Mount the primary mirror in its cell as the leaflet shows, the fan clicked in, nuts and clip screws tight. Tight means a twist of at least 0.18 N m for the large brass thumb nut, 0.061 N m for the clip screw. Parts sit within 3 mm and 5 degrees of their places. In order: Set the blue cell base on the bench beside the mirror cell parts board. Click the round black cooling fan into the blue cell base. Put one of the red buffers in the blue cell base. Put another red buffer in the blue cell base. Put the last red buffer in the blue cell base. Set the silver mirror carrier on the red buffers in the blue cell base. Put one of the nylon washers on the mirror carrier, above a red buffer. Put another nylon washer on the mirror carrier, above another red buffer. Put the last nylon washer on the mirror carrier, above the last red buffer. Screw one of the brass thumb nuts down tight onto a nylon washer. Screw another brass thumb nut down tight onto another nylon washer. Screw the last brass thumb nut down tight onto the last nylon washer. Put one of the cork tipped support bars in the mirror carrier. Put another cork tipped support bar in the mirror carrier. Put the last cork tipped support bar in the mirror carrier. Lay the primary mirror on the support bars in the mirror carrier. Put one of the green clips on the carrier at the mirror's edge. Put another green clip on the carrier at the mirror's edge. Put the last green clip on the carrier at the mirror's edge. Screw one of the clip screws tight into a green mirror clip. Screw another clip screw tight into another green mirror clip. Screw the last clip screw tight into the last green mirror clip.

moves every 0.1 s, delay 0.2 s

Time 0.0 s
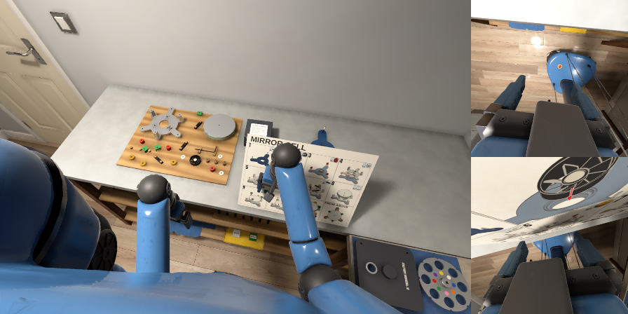C556 R532689334500600500595500469094e547651258 L448688309500600500595500469094e452653233

hold
R500497500 L500497500
R500490500e500491500 L500490500e500491500
R500483500e500482500 L500483500e500482499
R500481500e500479499 L500481500e500478499
R500485499e500483499 L500485499e500483499
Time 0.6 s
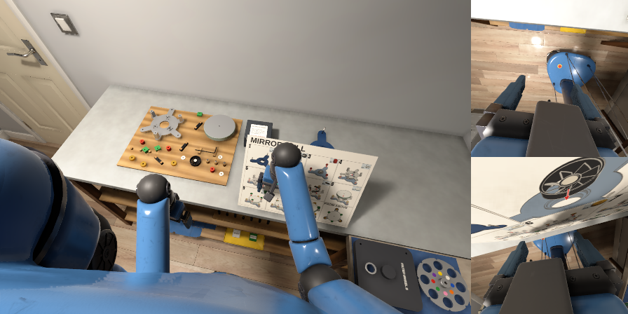C556 R532688334500600500595500469094e547653258 L448688309500600500595500469094e452655233

R500492499e500492500 L500492499e500491499
hold
hold
hold
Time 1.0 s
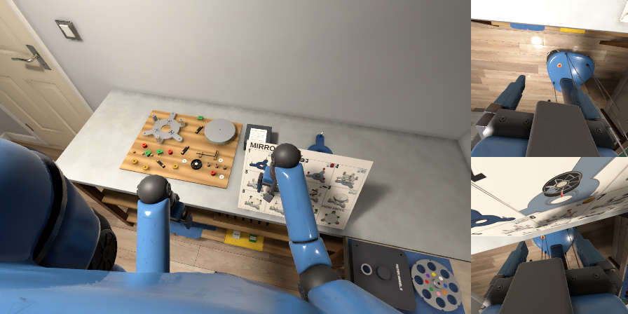C556 R533689334500600500595500469094e547651259 L448689309500600500595500469094e452653233

hold
R507491498504500500460
R516482495508500501460
R525475493510500500460
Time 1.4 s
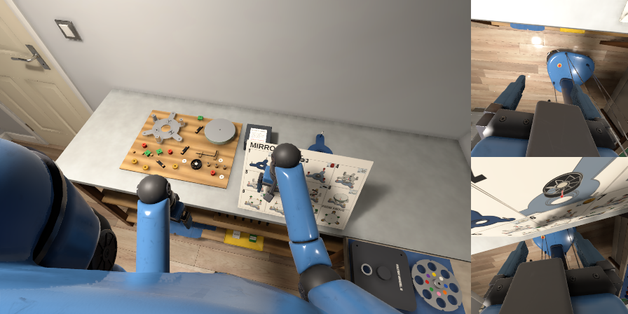C556 R534687333500600502595501469094e548652257 L448688309500600500595500469094e452653233

R532469493510501499460
R536467495511501498460
R539467499512501497460
R541468504512502496460
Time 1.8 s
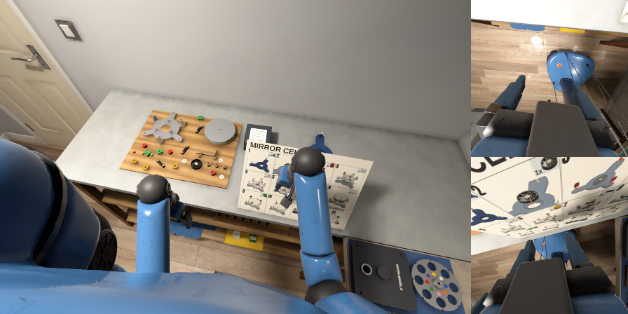C556 R547674331501598518595505469048e552654250 L448688310500600500595500469094e452653233

R542470508510502495466
R542472512508501495500
R542474516506501495500
R542477520504501496500
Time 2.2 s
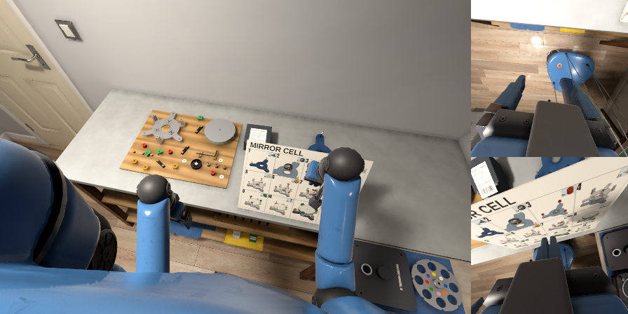C556 R565661334507594534595504468000e556654251 L448688309500600500595500469094e452653233

R541480524502502497500
R539484529501502498500
R536486534501501498500
R533489538
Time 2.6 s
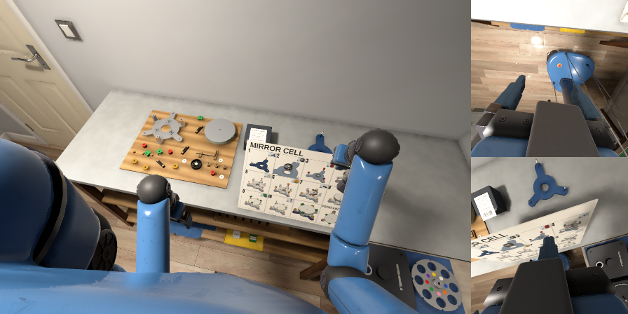C556 R583652345512592537594502466000e562649264 L448688309500600500595500469094e452653233

R529492541501501498500
R524495544
R518498547502501499500
R513500550505501498500
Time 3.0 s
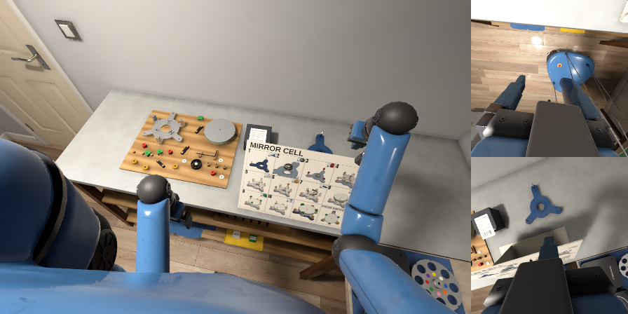C556 R597648363514592538594500465000e569640278 L448688309500600500595500469094e452653233

R507502551507501497500
R500504552507501497500
R494506551507501497500
R487507549506501498500
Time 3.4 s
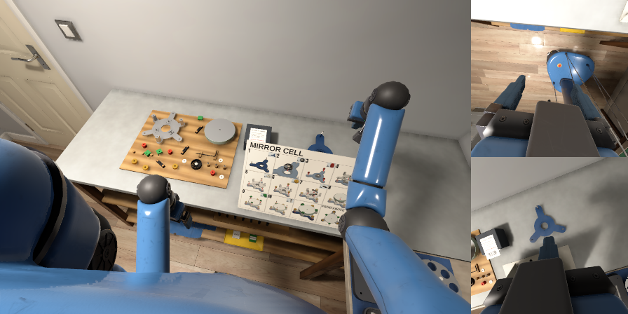C556 R601649385517588544593500464000e571631289 L448688309500600500595500469094e452653233

R482508545505500498500
R482506535504500499500
R484505523503500500500
R490503511
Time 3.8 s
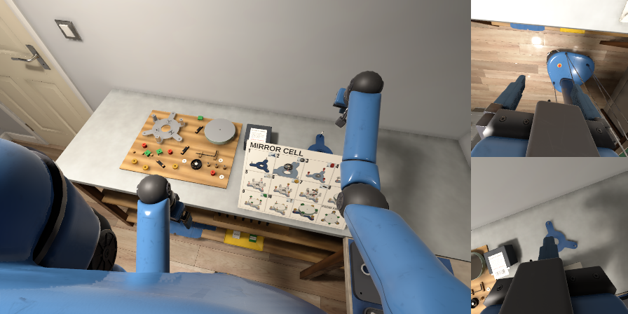C556 R595652404520585549593500463000e568621298 L448688309500600500595500469094e452653233

R495501503
hold
hold
hold
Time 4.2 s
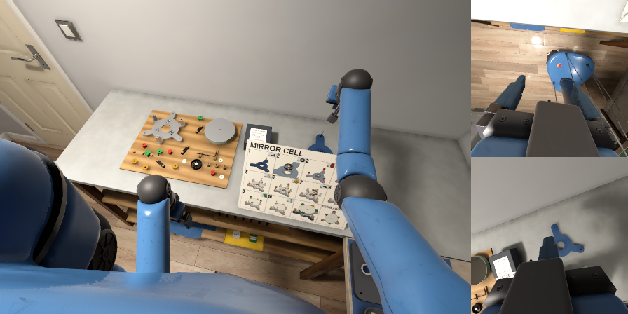C556 R593653407520584551593500463000e567619300 L448688309500600500595500469094e452653233

hold
hold
R501500499
B500500501
R502499498 B500500502
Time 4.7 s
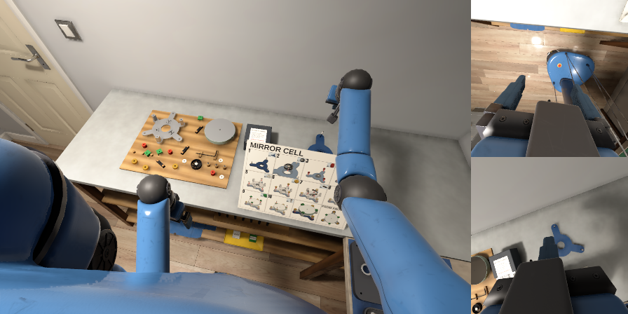C556 R593653407520584551593500463000e567619300 L448688309500600500595500469094e452653233

R504499497500501499500 B501500503
R505500497 B501499504
R505500497500501500500 B501499505
R506500495 B501500506
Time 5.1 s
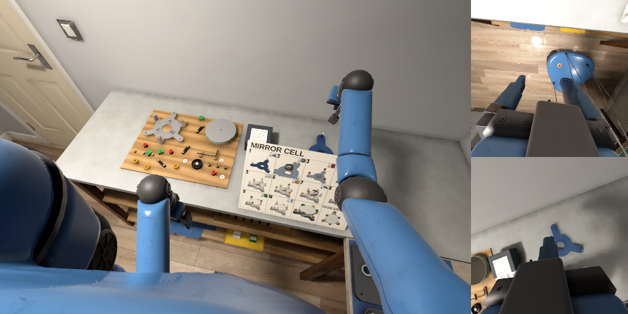C556 R594653406521584551593499462000e567620299 L448688309500600500595500469094e452653233

R508499494500501500500 B501500507
R509499493500502500500 B501499508
R509500492500502500500 B501499509
R511500491500502500500 B502499510
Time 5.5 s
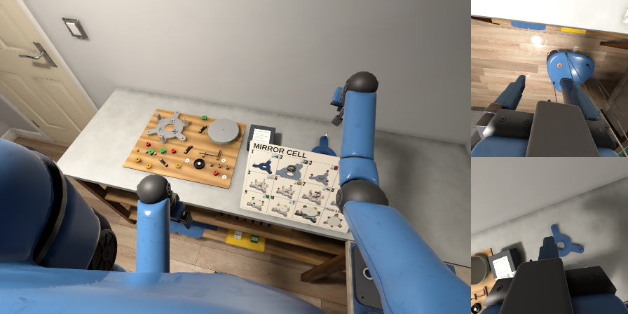C556 R597653404522584550592500461000e568621298 L448688309500600500595500469094e452653233

R512500491500502500500 B502499510
R513500491500503500500 B502499511
R514500489500503500500 B502499513
R514500487500503500500 B503499514
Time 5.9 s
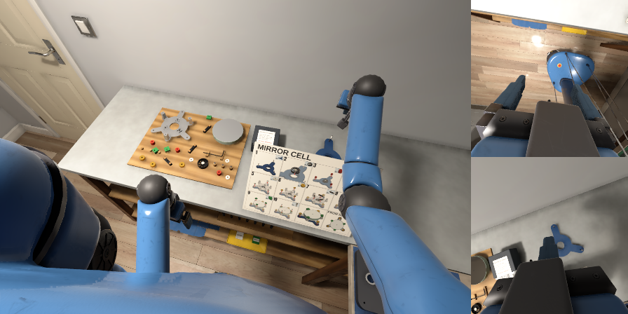C556 R603653399524584549590500457000e570624295 L448688309500600500595500469094e452653233

R514500487500503500500 B503499514
R515499487500503500500 B502498515
R516500485500503500500 B502498516
R517500484500503500500 B503499516
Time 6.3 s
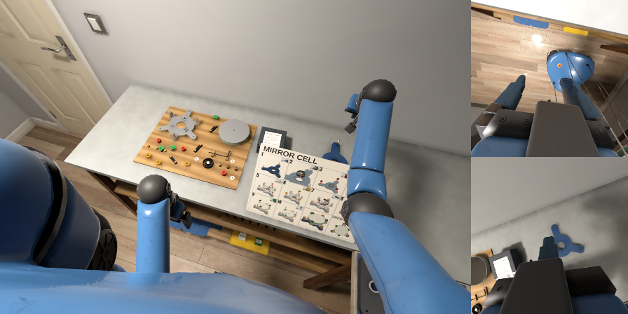C556 R609653394526584548588500453000e573627292 L448688309500600500595500469094e453653233

R518500484500503500500 B503499517
R518500483500504500500 B503498518
R517500482500504500500 B503498519
R518500481500504500500 B504498519
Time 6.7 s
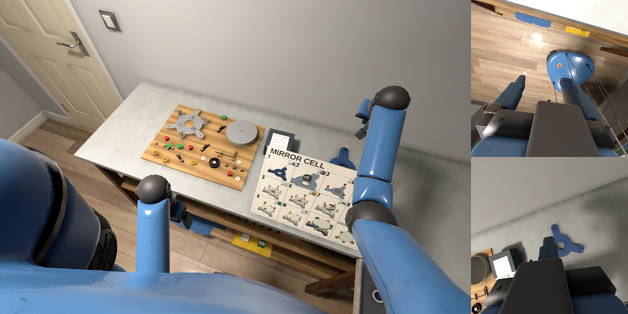C556 R617653386528584547586500449000e575631288 L448688309500600500595500469094e452653233

R519499480500504500500 B504498520
R520500479499504500500 B503498520
R519500479499504500500 B503498521
R519499477500504500500 B504498522
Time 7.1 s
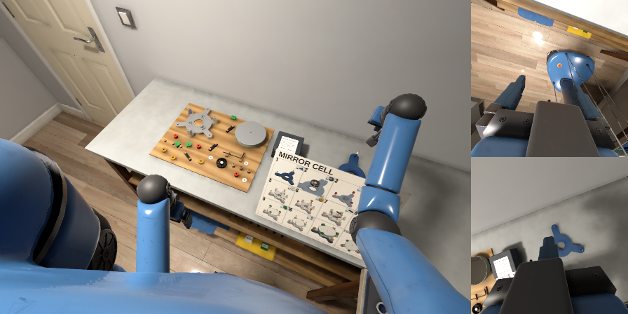C556 R625653378531584545583500444000e578634283 L448688309500600500595500469094e452653233

R519500476500505500500 B504498522
R519500476500505500500 B504498522
R519500475500505500500 B504498523
R519500475500504499500 B504498523
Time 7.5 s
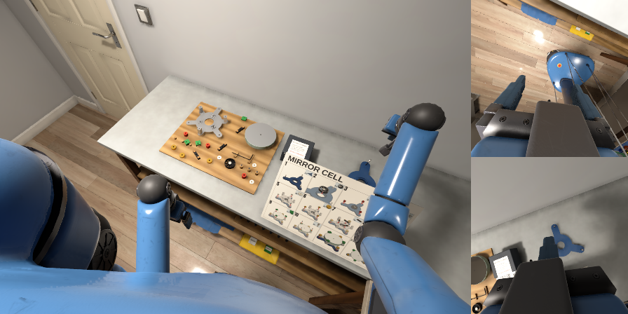C556 R634653367534584543578500438000e580637278 L448688309500600500595500469094e452653233

R519500474500504500500 B504498524
R519500473500505500500 B504498524
R518500472500505500500 B504498524
R518500472499505500500 B504498524
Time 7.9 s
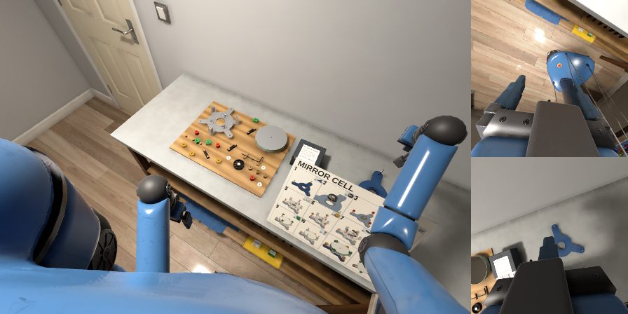C556 R642653356537583541574500433000e582640272 L448688309500600500595500469094e452653233

R518500472499505500500 B504498524
R517500471500505500500 B504498525
R516499470500505500500 B505498525
R515500470500505500500 B505497525
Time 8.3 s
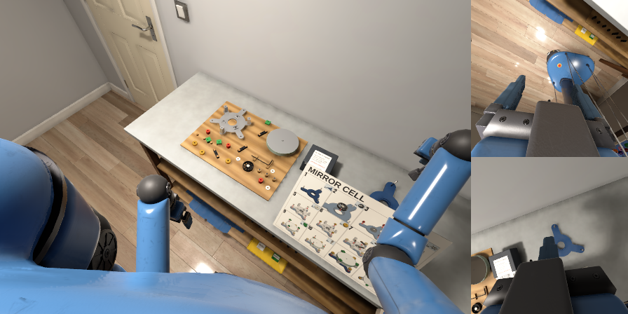C556 R650653343540584538569500427000e584643266 L448688309500600500595500469094e452653233

R516500470500505500500 B504497524
R516500470500505500500 B504498524
R514500469500505500500 B504498525
R512499469499505500500 B504498525
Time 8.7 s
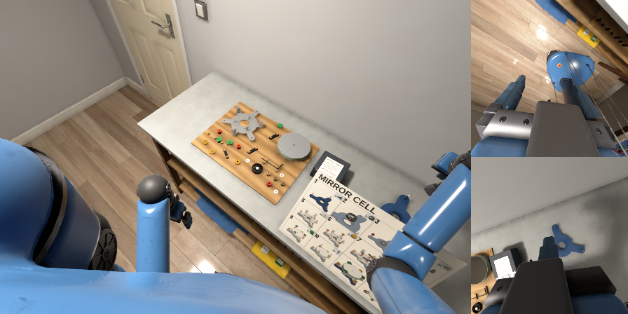C556 R656653331542584535564500423000e585645260 L448688309500600500595500469094e452653233

R512500469499505500500 B504498524
R512500470500505499500 B505498524
R512500470500505500500 B504498524
R511500470500505500500 B504498524
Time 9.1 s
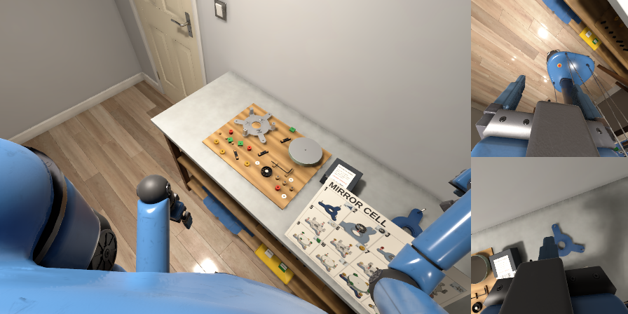C556 R662653318545584532558500418000e585647254 L448688309500600500595500469094e452653233

R510500469500505500500 B504498523
R509500469500505500500 B504498522
R509500471499505500500 B504498522
R508499472499504500500 B504498522
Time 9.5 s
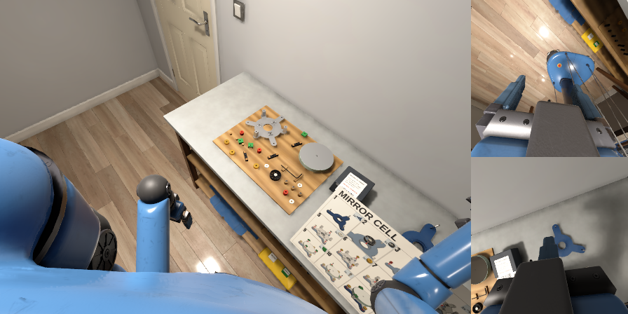C556 R667653304547584529552500414000e585649249 L448688309500600500595500469094e452653233

R507500472500504500500 B504498522
R507500472500504500500 B503498521
R506500472500504500500 B503498520
R505500473500504500500 B503498520
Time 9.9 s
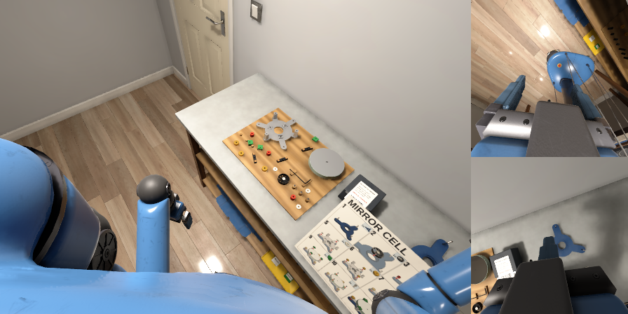C556 R671653290549584525545500411000e585650244 L448688309500600500595500469094e452653233

R505499474500504500500 B504498520
R505500475500504500500 B503498519
R504500477499504500500 B503498517
R503500477499504500500 B503499517
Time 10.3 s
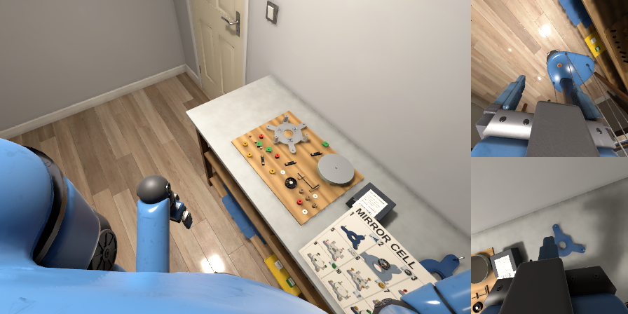C556 R673653280550584523541501409000e584651240 L448688310500600500595500469094e452653234

R503499477500503500500 B503499517
R502500479500503500500 B503498516
R502500480500503500500 B503498515
R503500481500503500500 B502499514
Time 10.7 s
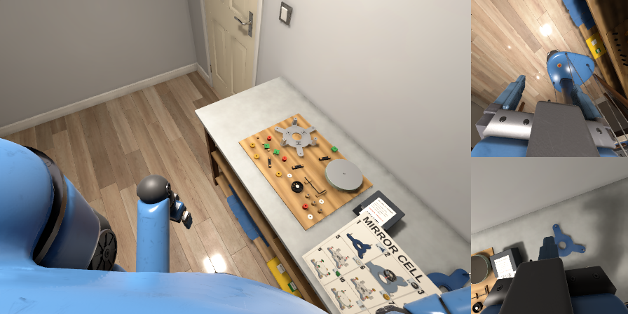C556 R674653269551584520536500407000e583652237 L448688309500600500595500469094e452653233

R502500482500503500500 B502499513
R501500483500503500500 B502499512
R501499484 B502499511
R500499486500502500500 B502499510
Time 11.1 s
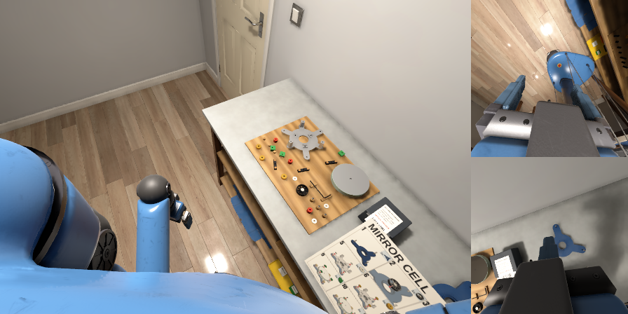C556 R675653261552584518531500405000e583652234 L448688309500600500595500469094e452653233

R500500487 B502499510
R501500488499502500500 B501499509
R501500490 B501499508
R501499490500502500500 B501499507
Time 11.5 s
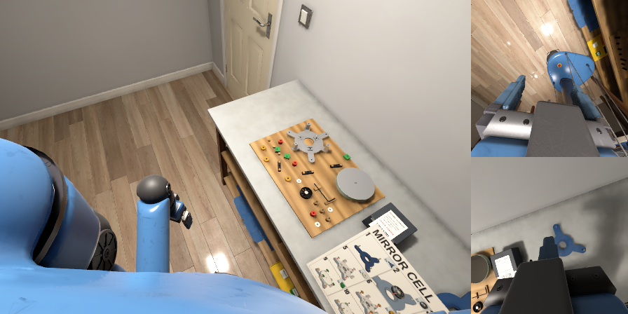C556 R675653255552584516529500404000e582652233 L448688309500600500595500469094e452653233

R500499492 B501500506
R500500494 B501500504
R500500495500501500500 B501500503
R500500496 B501500503
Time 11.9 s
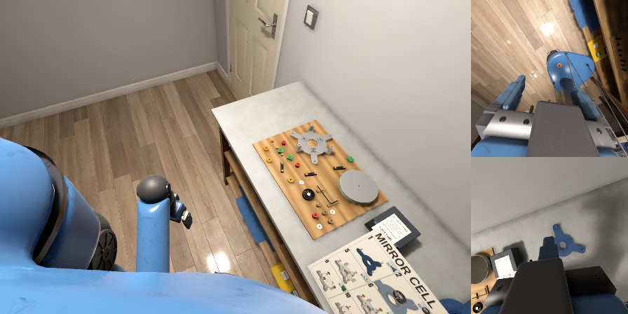C556 R675653251553584515527500404000e582652232 L448688309500600500595500469094e452653233

hold
R500500499
hold
hold
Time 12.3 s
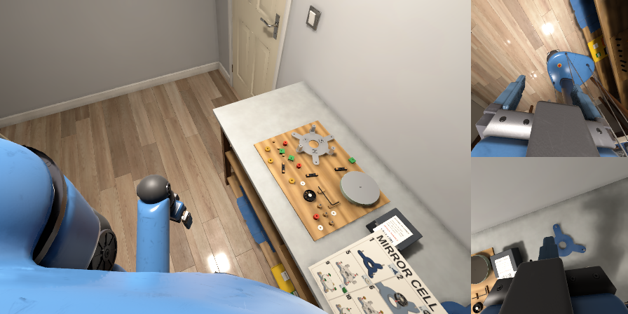C556 R676653250553584514526500403000e582653231 L448688309500600500595500469094e452653233

hold
hold
R507502500498500507500
R516505500497500513500
R524510500496500515500
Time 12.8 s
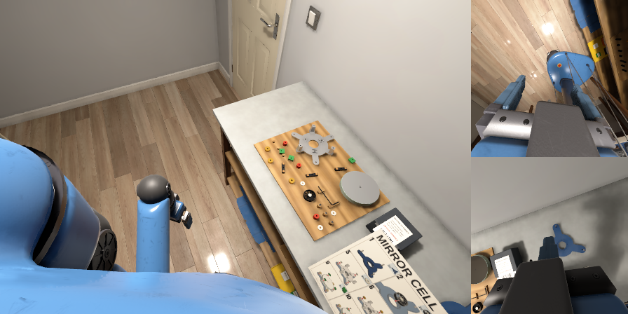C556 R676653250553584514526500403000e582653232 L448688309500600500595500469094e452653233

R527517498496500515500
R525524496496500515500
R519529493496500514500
R512533492497500513500
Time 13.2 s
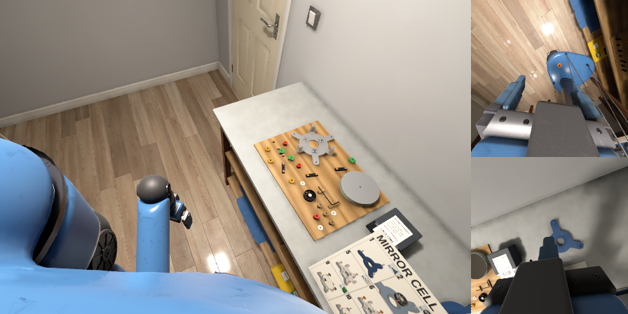C556 R685658249533594509526500403000e598645234 L448688309500600500595500469094e452653233

R507536492497500513500
R502538491496500513500
R498538491496500512500
R495538492497500512500
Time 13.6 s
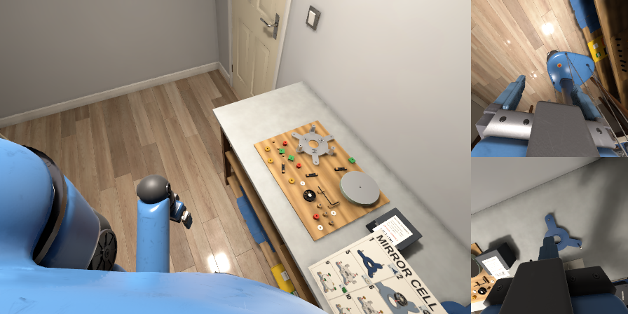C556 R691675246509599503526501403000e610637234 L448688309500600500595500469094e453653233

R493537493497500511500
R489537493497500510500
R486536494497500510500
R485535494498500510500
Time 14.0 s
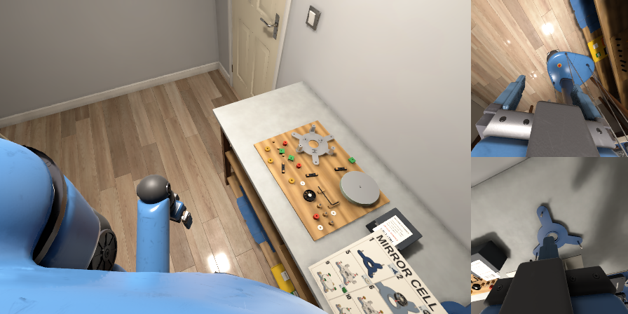C556 R689692242491600498526501403000e615633234 L448688309500600500595500469094e452653233

R484533495498500509500
R485526497498500507500
R488519498498500506500
R494510499
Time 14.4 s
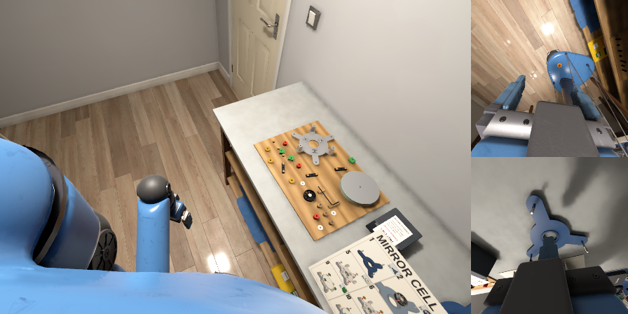C556 R683706240478597495526501403000e619629234 L448688309500600500595500469094e452653233

hold
hold
hold
hold
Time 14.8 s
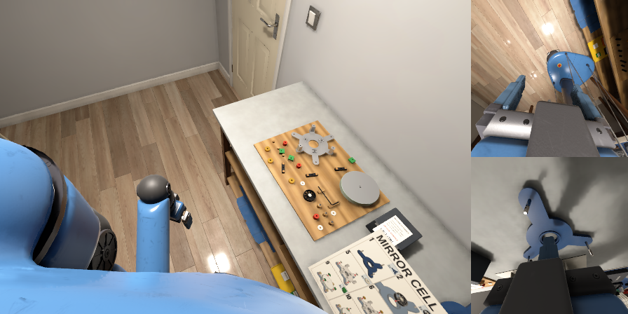C556 R679711240473596493526501403000e621626235 L448688309500600500595500469094e452653233

hold
hold
R494505499
R489511498500500501500
R487513498499500501500
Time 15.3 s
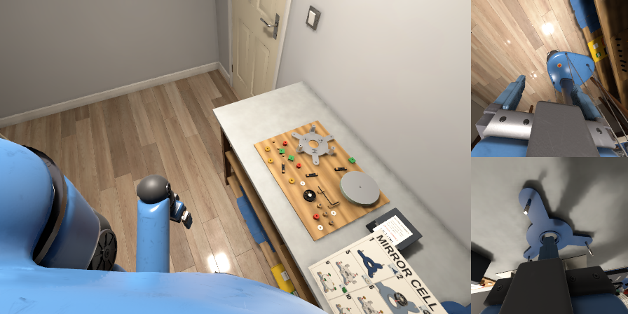C556 R679711240473596494526501403000e620628235 L448688309500600500595500469094e452653233

R488512499
R491512499
R494512499
R496511499
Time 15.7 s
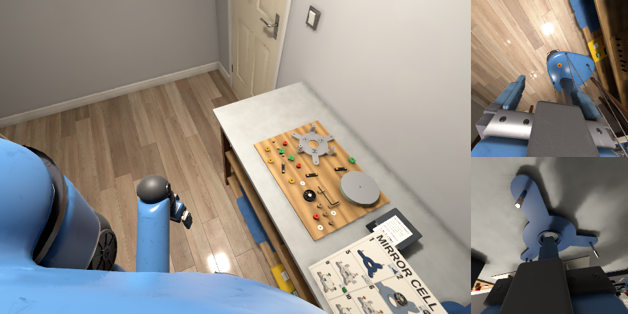C556 R674717239472596493526500403000e617631235 L448688309500600500595500469094e452653233

R497511499
R498508499
R499505499500500500526
hold
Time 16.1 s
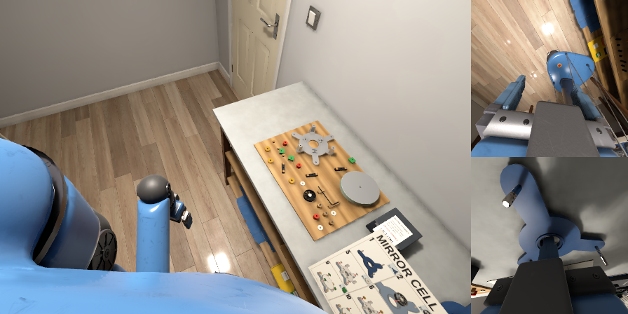C556 R672722238472596493526500403000e618630235 L448688309500600500595500469094e452653233

hold
hold
hold
hold
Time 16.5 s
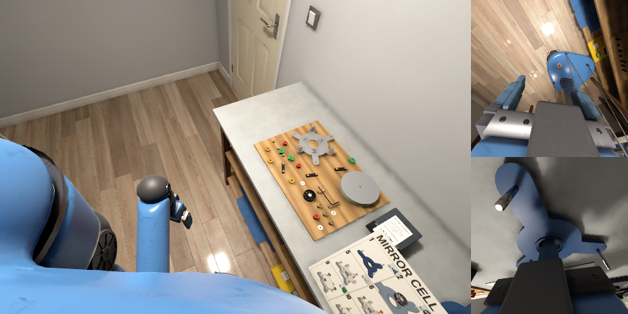C556 R672723238472596493526500403008e618630235 L448688309500600500595500469094e452653233

R500500500
hold
hold
hold
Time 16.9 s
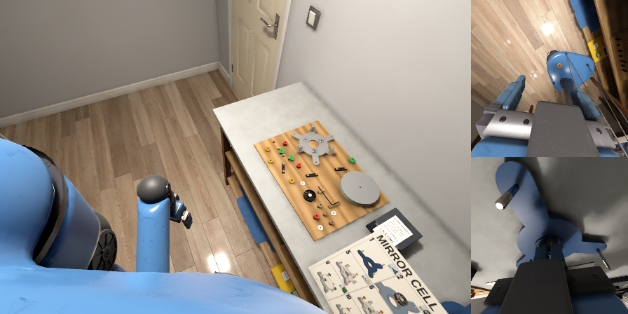C556 R672723238472596493526500403011e618630235 L448688309500600500595500469094e452653233

hold
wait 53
R502491500
R505482501
R512472501
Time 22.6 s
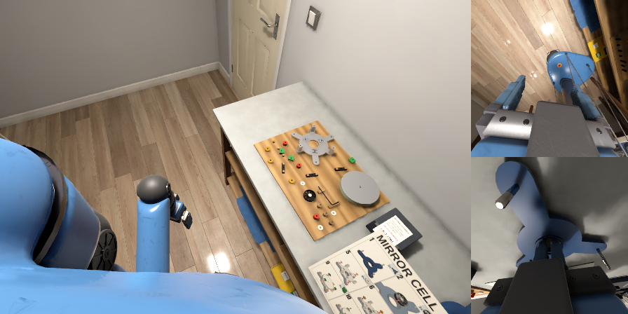C556 R672723238472596493526500403011e618630235 L448688309500600500595500469094e452653233

R515466501
R516464501
R517464502
R518464502
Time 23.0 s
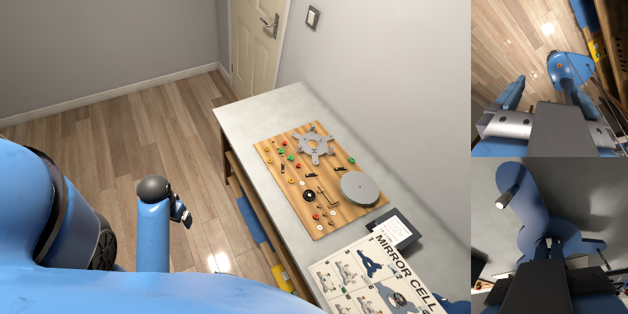C556 R677711239472596493526500403011e618629234 L448688309500600500595500469094e452653233

R517466502
R512475501
R506484501
R501491500
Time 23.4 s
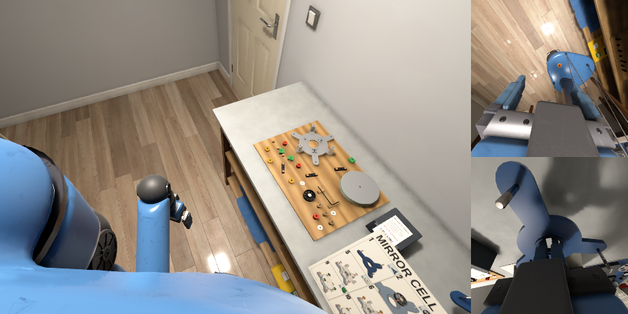C556 R684700240472596493526500403011e622624235 L448688309500600500595500469094e452653233

hold
hold
hold
hold
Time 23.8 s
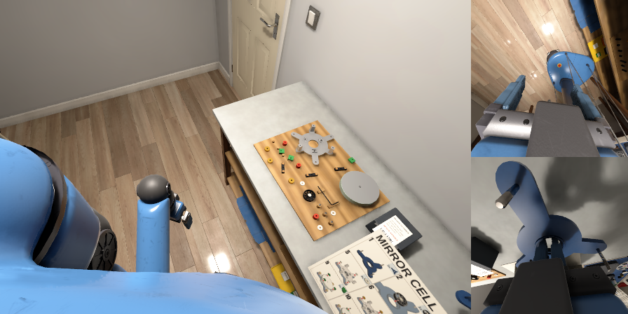C556 R685698240472596493526500403011e624622235 L448688309500600500595500469094e452653233

hold
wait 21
R496493508500498500500
R492492517500496500500
R486491527500495500500
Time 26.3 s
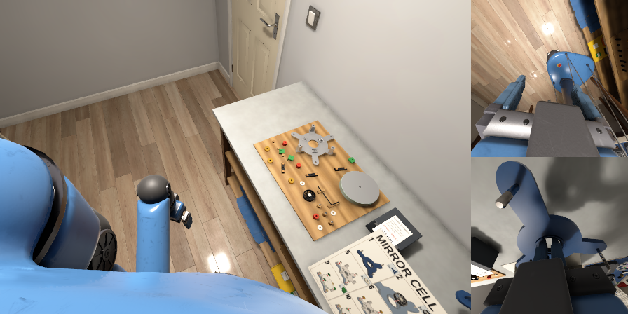C556 R685698240472596493526500403011e623623236 L448688309500600500595500469094e452653233

R483490534500495500500
R482490538500494500500
R481490539500494500500
R481492539500495501500
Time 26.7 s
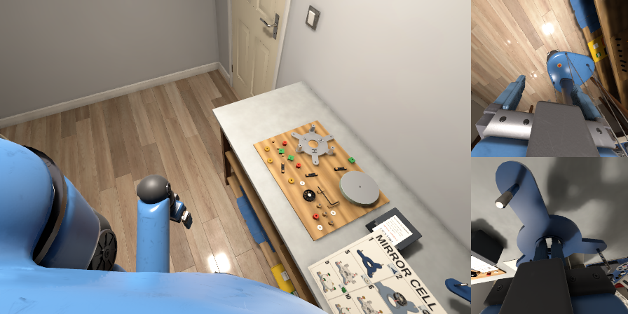C556 R679696253473596491534500406011e617629242 L448688309500600500595500469094e452653233

R482494538500495501500
R482495538500495500500
R482495536500495500500
R486495529500495500500
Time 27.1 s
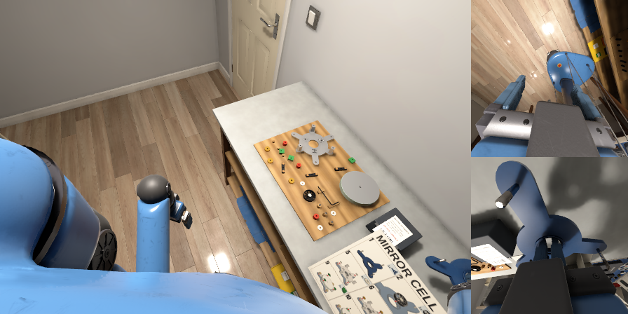C556 R672695268473596488540500409011e613631248 L448688309500600500595500469094e452653233

R490496520500495500500
R495496509
R498495502
hold
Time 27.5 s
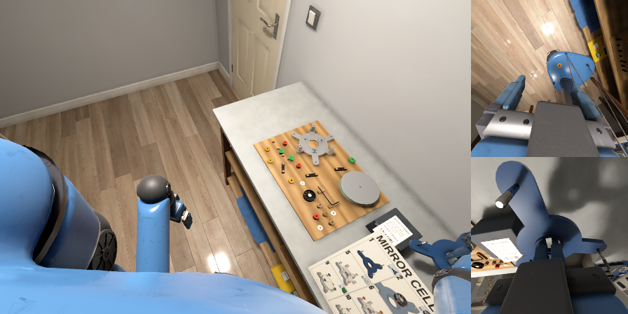C556 R666695281475596486548500412011e609632254 L448688309500600500595500469094e452653233

hold
R499495499
hold
hold
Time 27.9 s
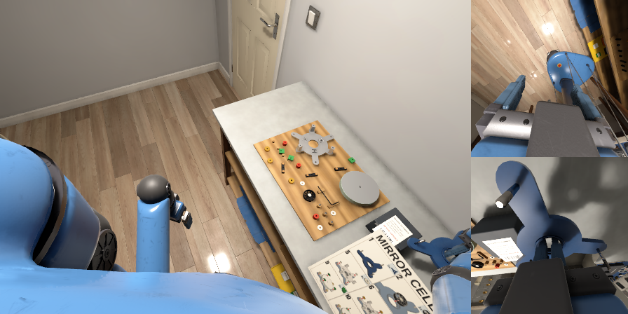C556 R666695282474596486548500412011e609632255 L448688309500600500595500469094e452653233

hold
hold
B501501500
B502502499
